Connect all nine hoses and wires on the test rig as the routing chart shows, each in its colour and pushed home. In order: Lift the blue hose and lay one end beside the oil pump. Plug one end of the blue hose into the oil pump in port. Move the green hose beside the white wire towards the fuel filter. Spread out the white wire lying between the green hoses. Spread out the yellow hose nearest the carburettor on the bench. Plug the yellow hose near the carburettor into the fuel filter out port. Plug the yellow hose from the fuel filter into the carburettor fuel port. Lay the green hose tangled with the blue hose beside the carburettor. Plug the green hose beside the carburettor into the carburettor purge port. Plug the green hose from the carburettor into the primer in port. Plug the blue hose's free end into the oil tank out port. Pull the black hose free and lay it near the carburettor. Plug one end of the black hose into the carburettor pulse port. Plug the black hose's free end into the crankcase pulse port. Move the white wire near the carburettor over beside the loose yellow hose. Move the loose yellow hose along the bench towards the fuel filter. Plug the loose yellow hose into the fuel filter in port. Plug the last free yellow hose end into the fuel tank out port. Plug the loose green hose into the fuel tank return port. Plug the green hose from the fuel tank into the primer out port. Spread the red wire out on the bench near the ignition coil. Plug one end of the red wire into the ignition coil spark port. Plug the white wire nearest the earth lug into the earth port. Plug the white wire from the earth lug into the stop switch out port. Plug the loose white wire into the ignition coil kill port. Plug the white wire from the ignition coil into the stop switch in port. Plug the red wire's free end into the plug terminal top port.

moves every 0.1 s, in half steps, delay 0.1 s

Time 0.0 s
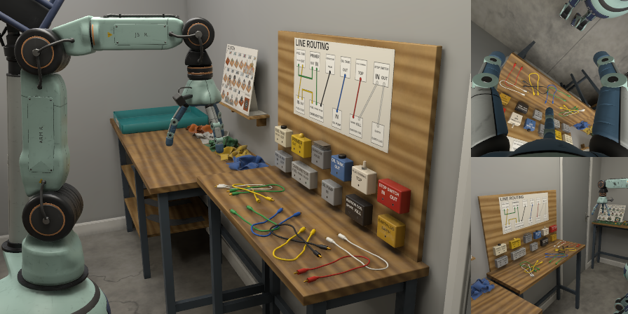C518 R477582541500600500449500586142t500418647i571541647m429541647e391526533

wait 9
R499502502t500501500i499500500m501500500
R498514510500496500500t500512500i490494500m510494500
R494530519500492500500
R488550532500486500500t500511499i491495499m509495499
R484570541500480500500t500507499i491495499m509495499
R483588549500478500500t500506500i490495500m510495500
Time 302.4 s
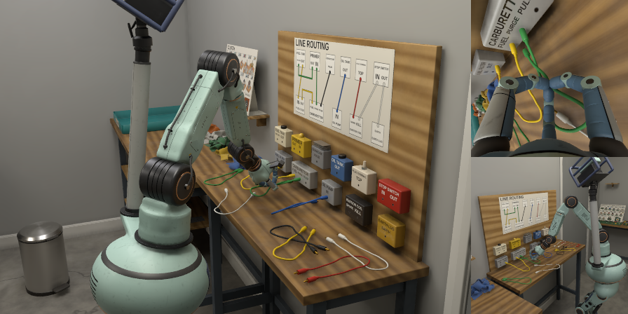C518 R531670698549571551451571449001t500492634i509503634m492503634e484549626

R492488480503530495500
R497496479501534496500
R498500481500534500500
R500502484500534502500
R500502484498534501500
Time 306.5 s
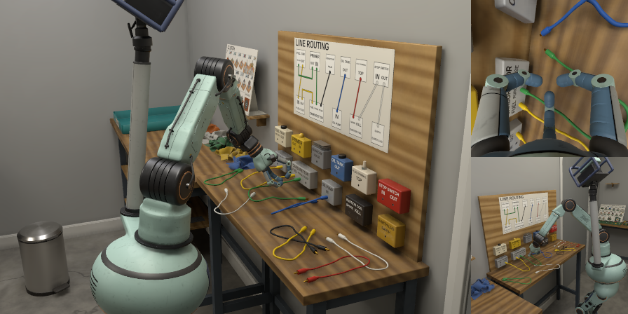C518 R540664691566575496425566505026t500479633i518510633m482510633e481555635

R503500495500496500500
R509500490500494500500
R506500491
hold
hold
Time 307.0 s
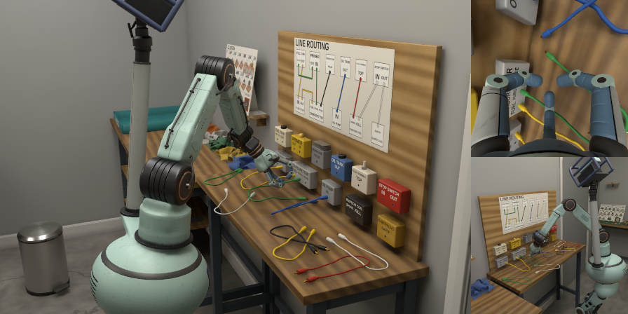C518 R541664689566575497425566503026t500479633i518510633m482510633e481554634

hold
hold
R515508495
R533518491
R551528485
R560536481
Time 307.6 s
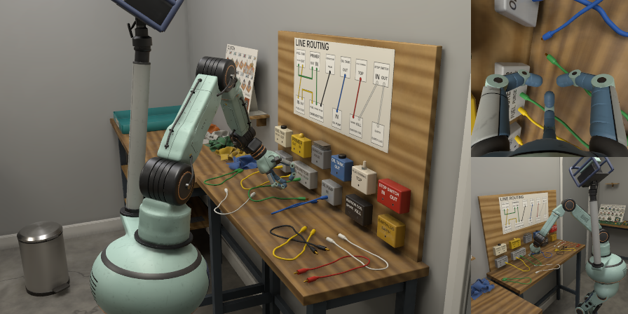C518 R545666689566575497425566503026t500479633i518510633m482510633e483555634

R556542482
R544542486
R525536491
R507528497
R500516500
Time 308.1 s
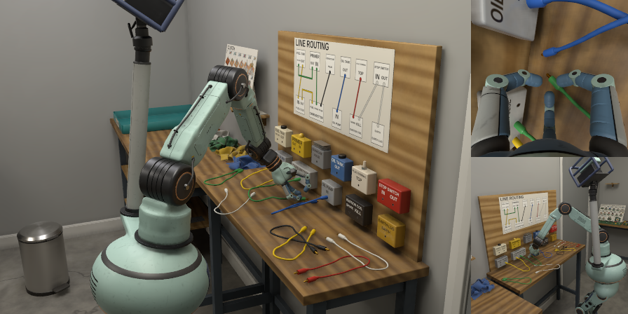C518 R557677685566575497425566503026t500479633i518510633m482510633e491562636

hold
hold
hold
hold
R498504501500502500500
R498508501501504502500
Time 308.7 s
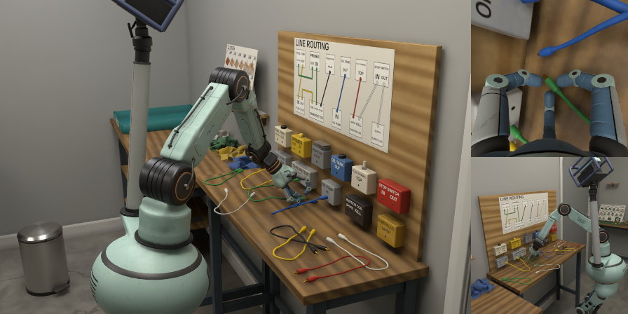C518 R557679685566575497425566503025t500479633i518510633m482510633e492564637

R498508501
R500506500500502500500
Ri499503501m499502501
Rt500505500i495500501m504499501
hold
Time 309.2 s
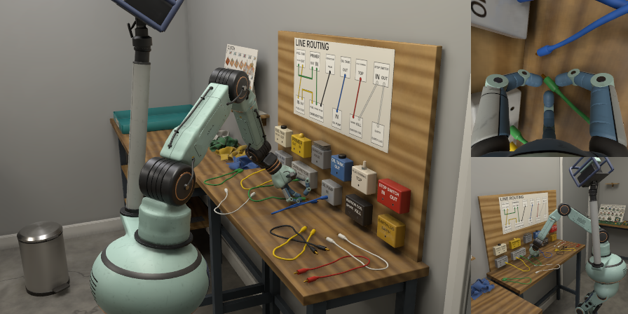C518 R557679685565576497424565505024t500479633i518508632m483508632e492564638

Rt500505500i495500500m505499500
Rt500504500i494499500m505499500
Rt500504500m505499500
Rt500502500i497501500m502500500
R500504500t500501498i497500497m503500497
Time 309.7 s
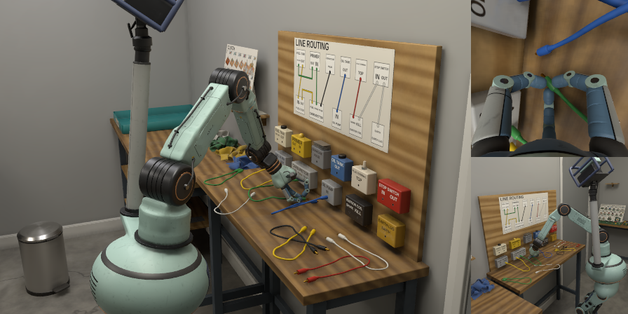C518 R557679685565576496424565505011t500487633i513505633m488506633e492564638

Rt500503496i493498494m507497494
Rt500506495i489496492m511495492
Rm511495492
R500502500499500496500t500504498
R502500500499500487500t500503499i488496492m512496492
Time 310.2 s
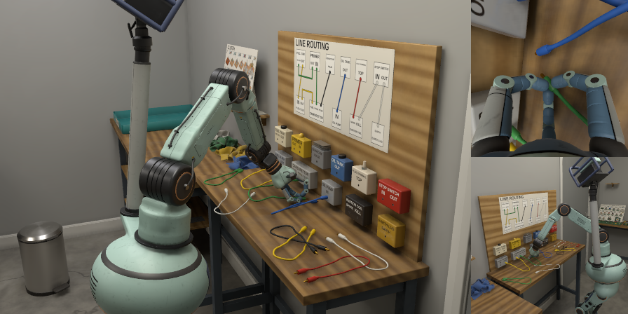C518 R557679685565576496425565505008t500490629i513505632m488505632e492564638

R500500500498500481500
R500498500499500479500t500502500
R500498500499500477500
R498496500498500475500
R498492501498500481500
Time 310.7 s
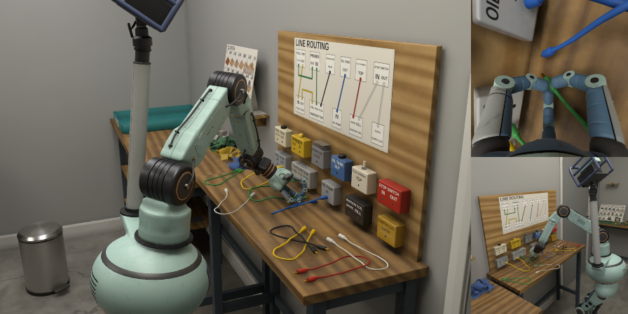C518 R557678685578563495437578504008t500490629i513505632m488505632e490567641

R500488502
R502482500t500501500m512497491
R500476500501500504500i487496491
R500476500500500508500
R502478499500500510500m513497491
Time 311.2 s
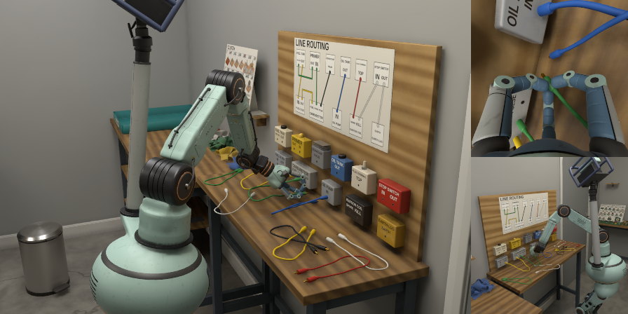C518 R557674685580560495440580504008t500490629i513505632m488505632e489566641

R502484500i487497491
R500488500t500501501
R500494500500500502500
hold
R500500500m513497490
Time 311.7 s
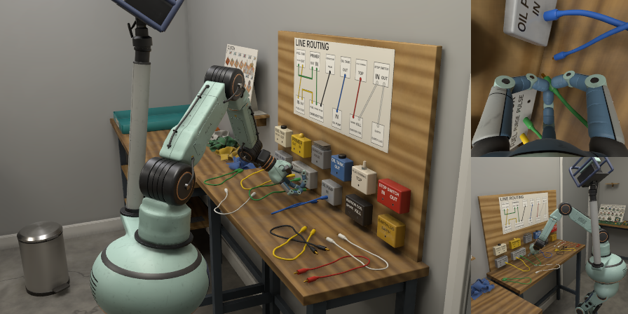C518 R557670685577563495437578504008t500491629i513505632m488505632e488562638

Rt500500501i487496490
hold
hold
Ri486497490
Rm514497490
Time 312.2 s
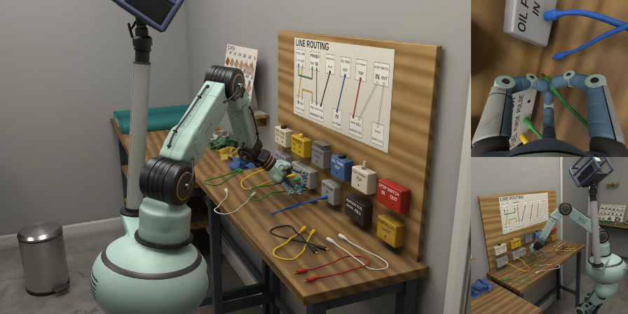C518 R557670685577563495437577504008t500491629i513505632m488505632e488562638

R497494505501496496500
R491486512500490492500
R484474523499482485500
R480464532501476480500
R474454547504468476500t500499502
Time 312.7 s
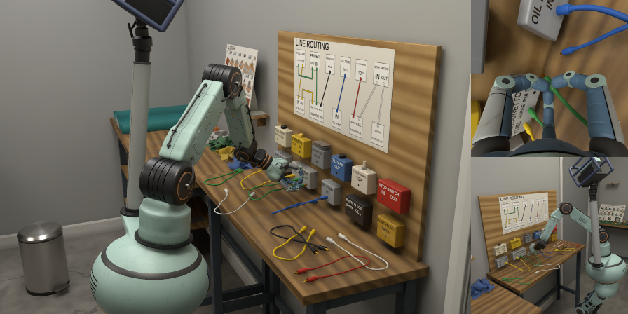C518 R556667688581558501442581499008t500490629i513505632m488505632e487561638

R472444559504462476500
R470436567505460479500
R469430571506460485500t500500501
R476438558500470498500m514497490
R484450541496482509500t500501500
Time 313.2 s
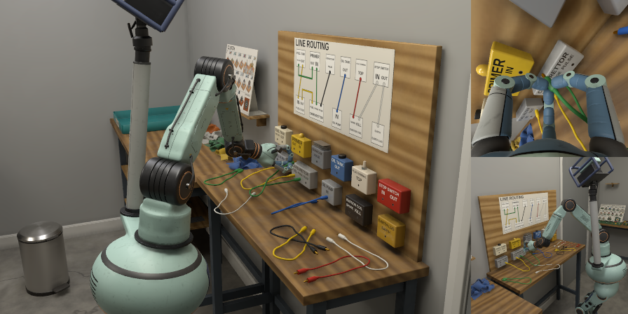C518 R547649706584542534461591485008t500489631i512505632m489505632e481555635

R502468527496492509500
R518484519499496506500
R519498509
hold
R500500500
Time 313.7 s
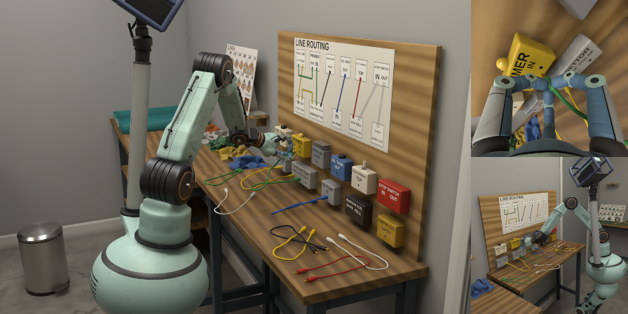C518 R549644712580547538458588480008t500489631i512505632m489505632e480551631

hold
hold
hold
R506500499
R513500499500498500500
R515500497
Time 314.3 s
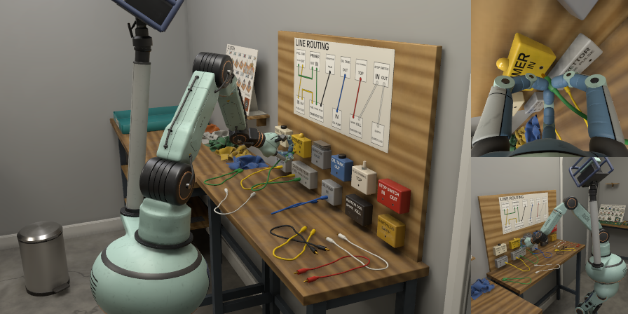C518 R549644712580547538458588480008t500489631i512505632m489505632e480551631

R515502497500498500500m514497489
R510502500
R506502501500498500500t500500501
R501502502
R501502504
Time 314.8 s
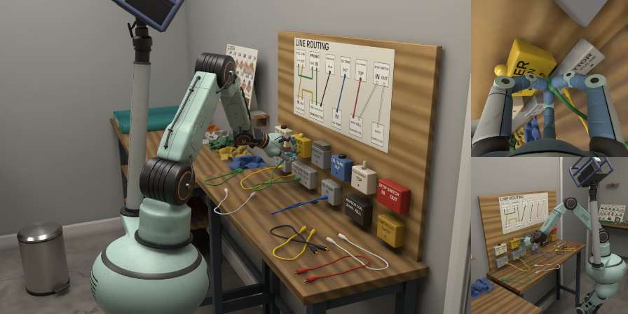C518 R552644712579547539458588479008t500489631i513505632m489505632e482552631

R503502505
R503500503
R503496503500502498500
R501492502503502495500
R499490504503502495500t500501500i486497489m513497490
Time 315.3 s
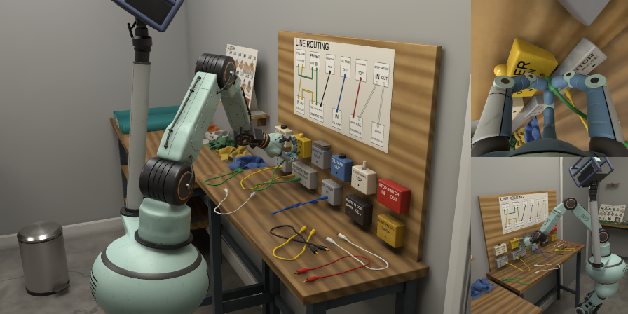C518 R553644713580546539459589479009t500489631i512505632m489506632e482552632

R501488502503502495500
R501490502t500504496i489496493m510495493
R502496500500500498500
R502498500
hold
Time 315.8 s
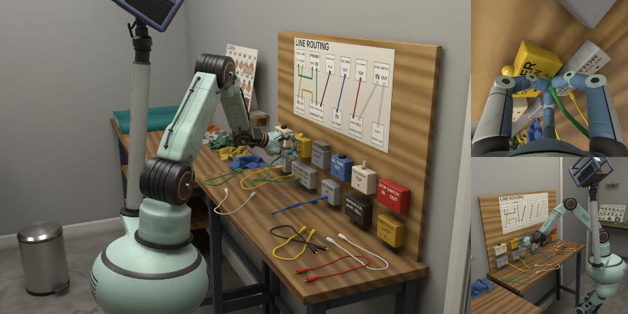C518 R553642713581543539461590482008t500490630i512505631m489505631e482552632

Ri489495492
Rm511496492
Rt500502499
hold
Rt500504498i486494490m514494490
R502498500500502500500t500509493i479490482m520490482
R504498501500502498500t500511491i477489478m523489478
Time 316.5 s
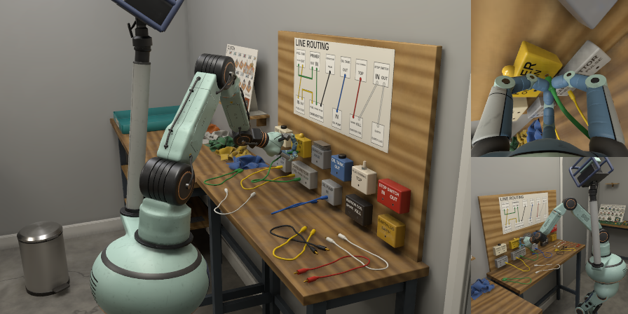C518 R553642713582543539462591482008t500491630i513505631m489505631e482552632

R504500501500502498500
R504500501500504498500t500511492i476488478
hold
R506500501500504498500
R508500502i476488477
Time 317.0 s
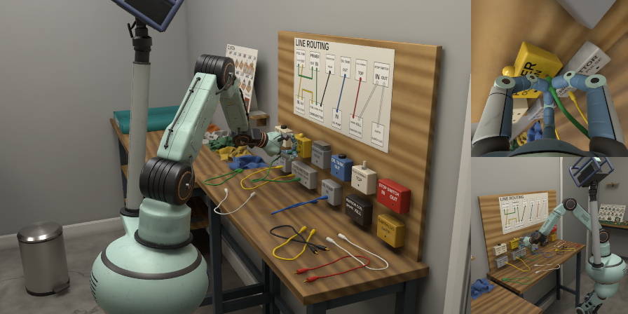C518 R553642713583542537462591483008t500491629i513505631m489505631e482553633

R510498502
R511498505
R511500507
R511502505
R512502503
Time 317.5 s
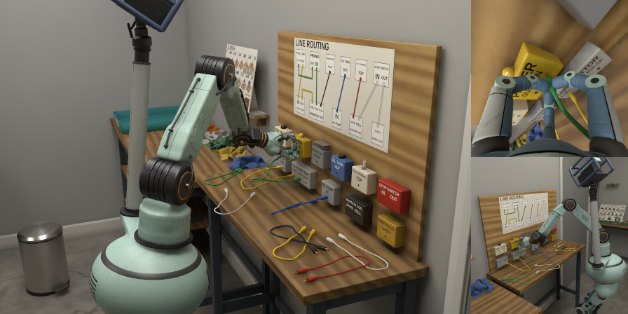C518 R554642714584541536462591483008t500491629i513506631m489506631e482554634

R513500499t500510494m524489477
R513498499
R514494501
R514494503
R516494504
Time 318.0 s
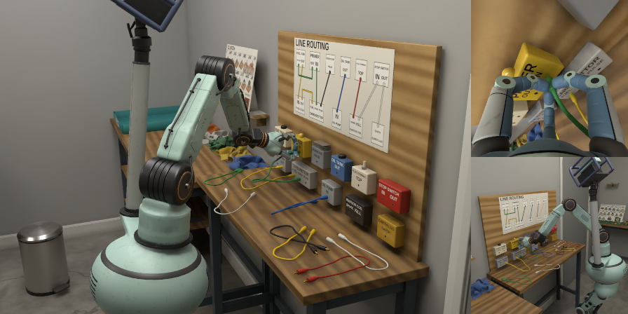C518 R554642714584541536462591483007t500492629i512506632m488506631e482554634

R515496506
R516498504t500511491i477487479m523487479
hold
hold
Rt500505496i487493491m513493491
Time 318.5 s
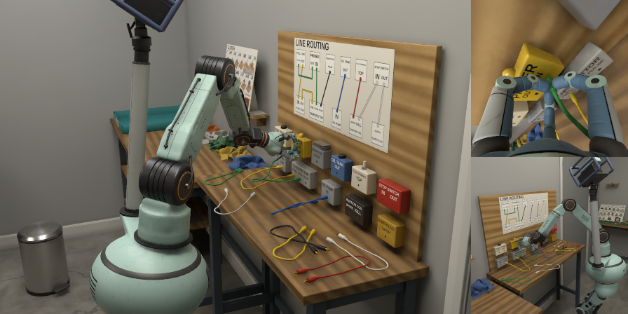C518 R554642714584541536462591483007t500492629i512507632m488506632e482554634

R512498501502502499500t500500501i499499500m501500500
R502500499505504489500t500497500i502501500m499501500
R491502494507506481500t500495501i504502500m497502500
R481506491509508480500t500494501i504502500m497502500
R477504493509508480500i502501500m498501499
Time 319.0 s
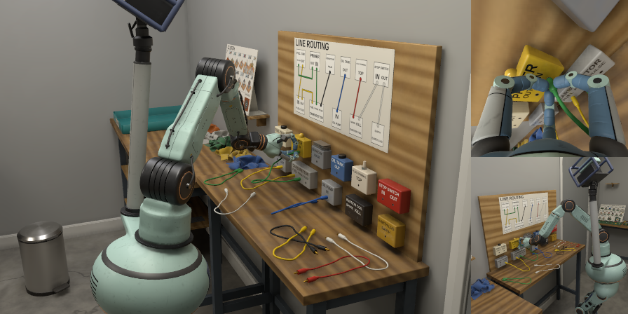C518 R554642713587534535468594487012t500490629i514508632m486508632e482556636

R484502496505504487500t500496500
Rt500496501m499500500
Rt500496503i501501501
Rt500497503m499501501
Rt500498502
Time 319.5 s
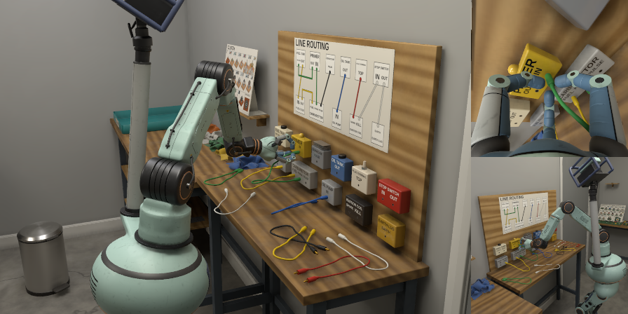C518 R551642712591524533477597492019t500484631i516509632m484509632e480558639

hold
Rt500499500
Rt500504500i497498500m503498500
Rt500505500i495497500m504498500
Rm504498500
Rt500504500i495497500m504497500
Rt500504500i495497500m504497500
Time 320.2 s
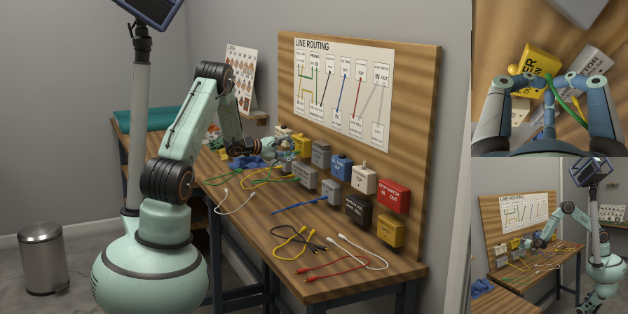C518 R551642712591524533477597492012t500486632i512507633m487508633e480558639

Rt500504500i495497500m504497500
Rt500504500i495497500m504498500
R500500500t500504500i495497499m505498500
Rt500505500i494497499m505498499
R504498501t500505500i494497499m506497499
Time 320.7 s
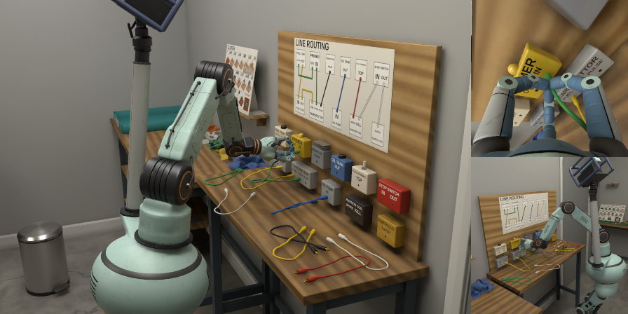C518 R551642712591524533477597492002t500492633i508504634m491504634e480558639

R506498501t500505500i496498499m502500499
R509498504t500506499i498499498
R511498505t500506495i489494492m510495492
R513498505t500512489i480489482m520489483
R513498505t500517483i473484472m526485473
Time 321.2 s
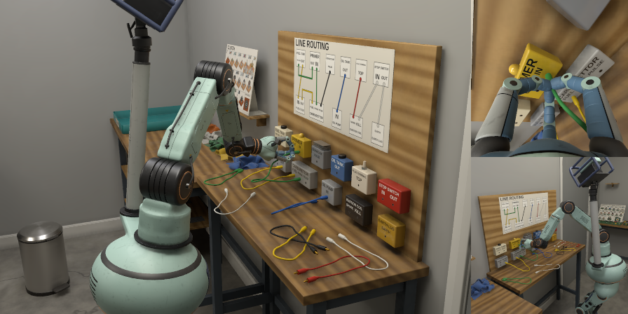C518 R551642712591525533477597492000t500497633i508505633m492505633e480558639

R513500507
R511502507i475485474m523485475
R513504505m523485476
R514504501
R513502499i475484475
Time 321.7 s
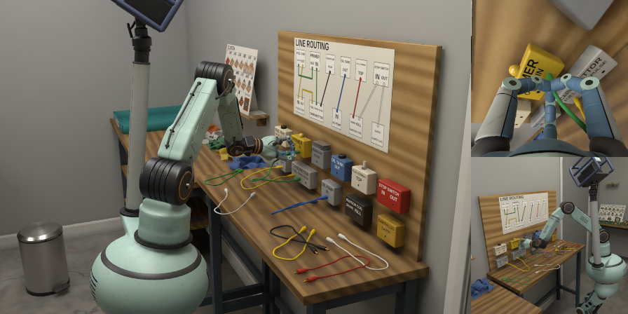C518 R552642713591524533477597492000t500497632i506505632m495505632e481559640

R513500497
R513498499
R512496503
hold
R512500503
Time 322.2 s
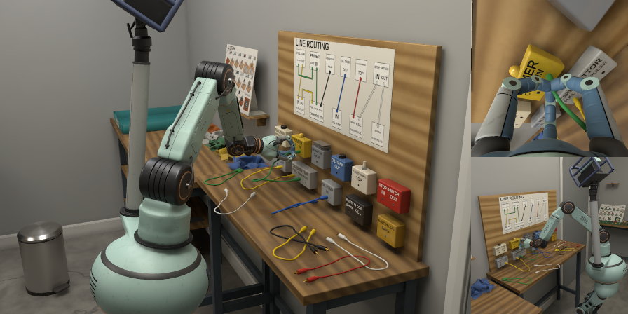C518 R552641713591524534477597492000t500497632i506505632m495505631e481559639

hold
hold
R504502499
R497500497
R497500497
Rt500516486i477485477m521486478
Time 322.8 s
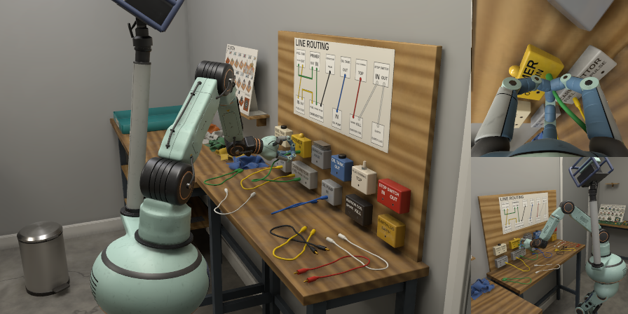C518 R552642713591524533477597492000t500497632i506504632m495505632e481558639

Rt500517485i476485476m522486477
Rt500518484i475485474m523485475
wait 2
Rt500515486i478486478m520487479
R500496500t500502494i491494489m508494490
R498484500t500487499i507503498m492503498
R493472496t500483502i514507501m486507501
R485460492499500504500t500481503i515509501m484508502
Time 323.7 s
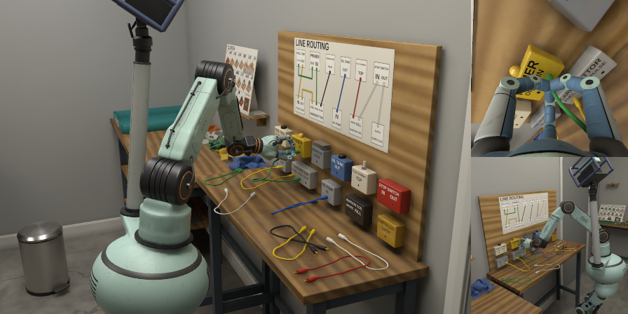C518 R552641713591525533477597492000t500495631i506504631m494504631e480558639

R480458491496500509500t500490501i510506501m490506502
R476462490491500519500i504502501m496502501
R470468487489500528500t500500499
R466470486488502532500i499499500m501499500
R466472488488500532500
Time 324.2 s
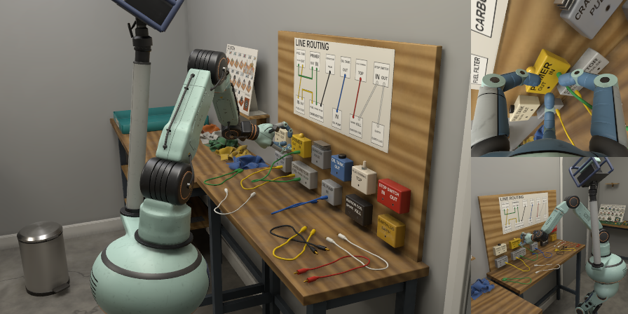C518 R546631710587538532465593487031t500477632i521512633m479512633e476547629

R473478492490500526500i499500500
R481484495493500521500
R490492500
R498498500499500504500
hold
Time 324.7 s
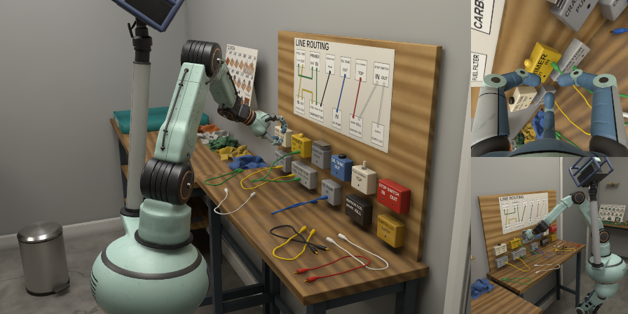C518 R539626708577557528446582481030t500477632i520512633m480511633e473541621

hold
R499500494489490495500
R498500489476480488500t500504499i494496497m506497497
R498500481460466478500t500503500i498499500m502499500
R500502475445454472500t500506497i492495495m508496495
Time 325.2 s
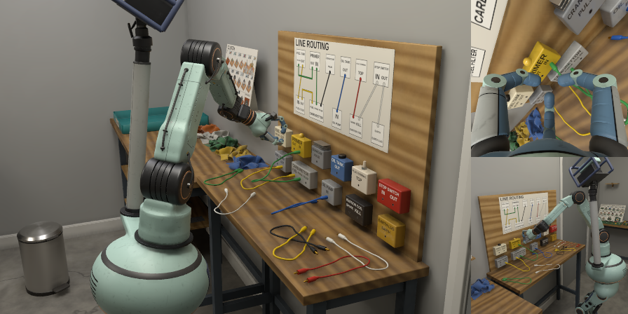C518 R539626707577557529451582470028t500477632i519511632m481511632e472541620

R499502471436446468500t500499501i501500501m499500501
R500502467431440463500t500499501i502501501m498501501
R498502465429440461500
R498504467427442460500
R498506467427444460500
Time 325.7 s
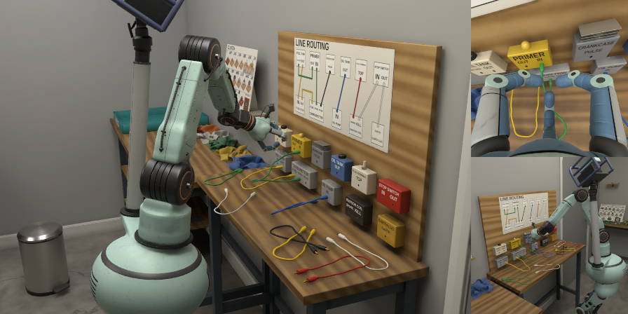C518 R539627700578552535499558418023t500480632i517509632m483509632e472537613

R500504467427444460500
R500504467430444459500
R500504467430444459500
R500504467432446459500
R500504467432446457500
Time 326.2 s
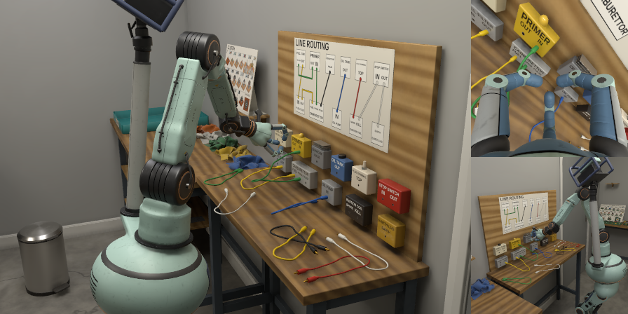C518 R538628690576548544559479422025t500479632i518510632m482510632e471534606

R500506467433446455500
R500504467433448455500
R500506467433448455500
R498504467435448454500
R498506467435450454500
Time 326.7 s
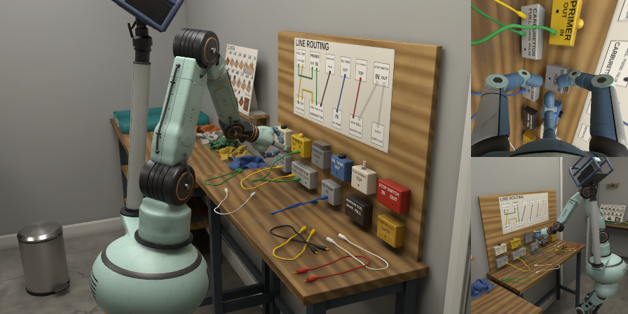C518 R538629681572548551560421489025t500479632i518510632m482510632e471532599

R497504469435450454500
R500504467435448452500
R500504465437448452500
R500506465438450450500
R500506467440450451500
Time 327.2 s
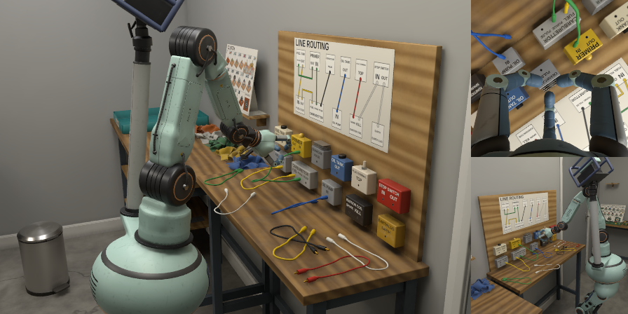C518 R538630672567549556509420559025t500479632i518510632m482510632e469530593

R500506467440450451500
R500504467438450450500
R498504467438450448500
R498504467440448449500
R500506467442448449500
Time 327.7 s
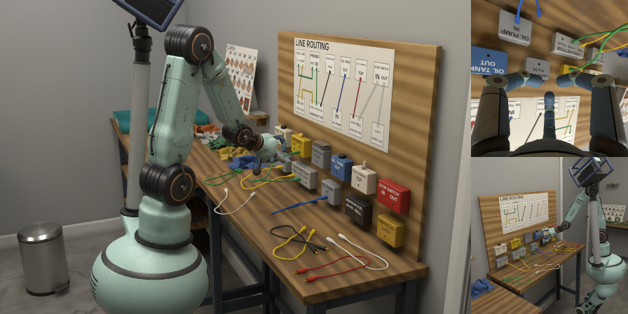C518 R537631664564550559451467581025t500479632i518510632m482510632e467528587

R499504469442450449500
R500504475451458457500
R501500488472478479500
R502500499493494494500
hold
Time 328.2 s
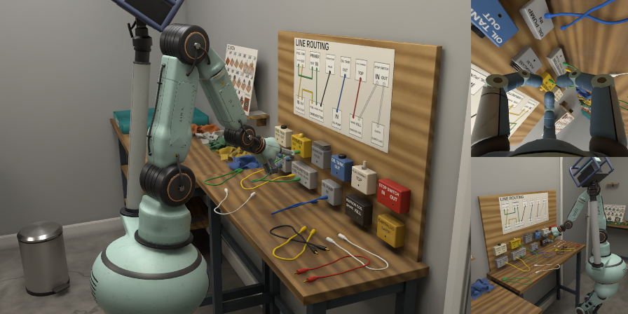C518 R537633656560554560420532551025t500479632i518510632m482510632e464528584

hold
hold
R499504496490494498500
R500514492479486493500
R499528485468476486500
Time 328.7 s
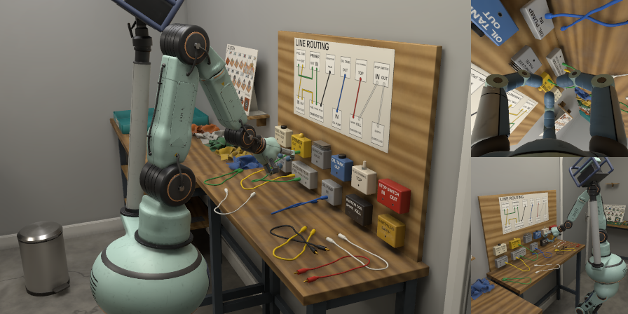C518 R537633656559554560420533550025t500479632i518510632m482510632e464528584

R499542479459464482500
R498554475452456478500
R498564473451450474500
R500568473451448472500
R502568474454446470500
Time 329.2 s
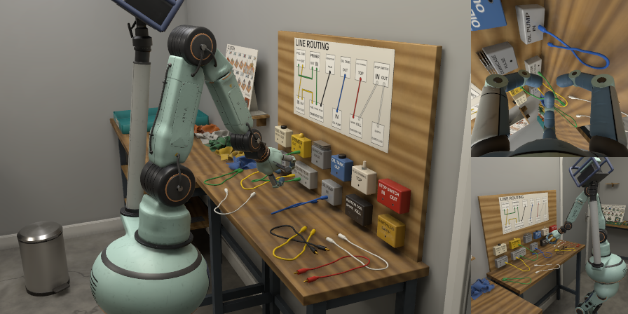C518 R536646650550566555420560501025t500479632i518510632m482510632e470529588

R502560474459448474500
R500550475464454477500
R498532481474466481500
R501518488484478488500
R499508494493488494500
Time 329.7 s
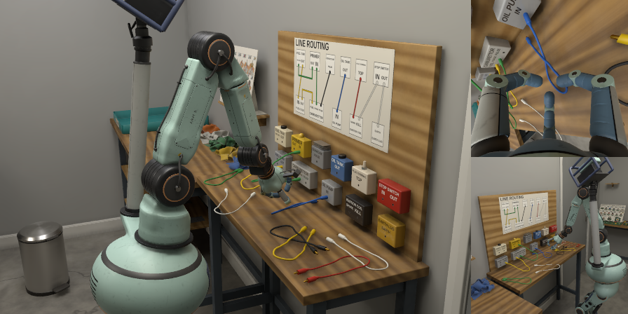C518 R536660644543574551445567450025t500479632i518510632m482510632e481534593

hold
R500500500
hold
hold
R499498504499502504500
R499494506500504508500
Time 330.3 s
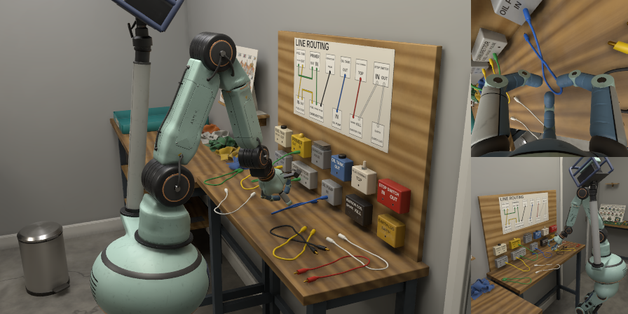C518 R536662643542575550451566443025t500479632i518510632m482510632e482534593

R495492511501504513500
R495488513501506515500
R494484517498508516500
R491482519496510516500
R491484519495510513500
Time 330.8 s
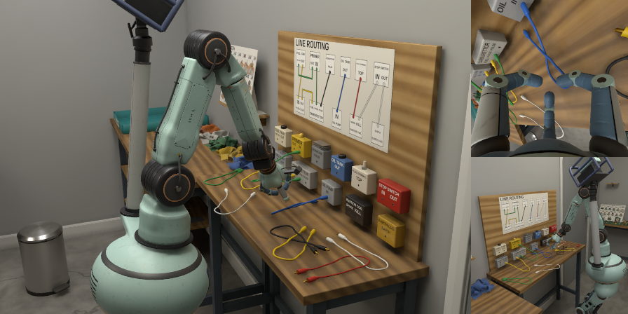C518 R535659646536580548441560445025t500479632i518510632m482510632e479532592

R494482517494512509500
R493480519493512504500
R493478519493512503500
R493478519494514501500
R491478519494514499500
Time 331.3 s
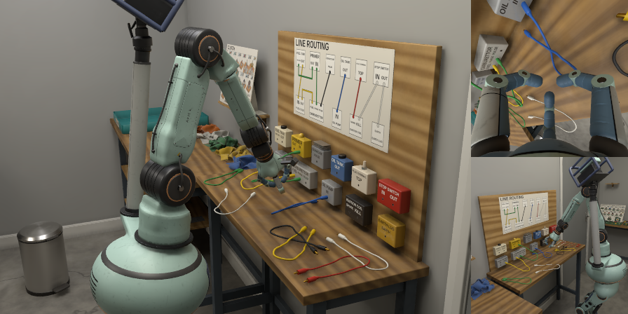C518 R533654651535585540432552449025t500479632i518510632m482510632e473530591

R491478520495514495500
R493478519496514491500
R493482519499516487500
R491486519501516488500
R493492519503516488500
